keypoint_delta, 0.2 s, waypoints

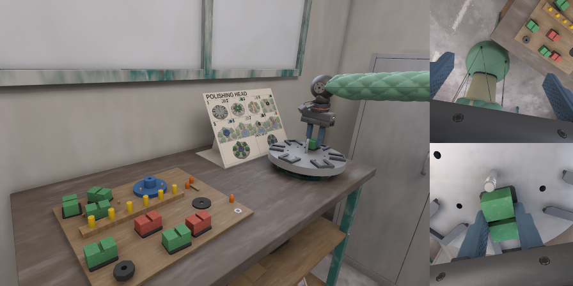R 393 297 894, 0 100 0, -64 0 77, 32. L -283 -130 251, 0 100 0, 46 0 89, 110. Camera 401, 1 33 94, 100 -4 0

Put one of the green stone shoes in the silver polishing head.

R500505501492500508508500490 L500500500500499500500500500
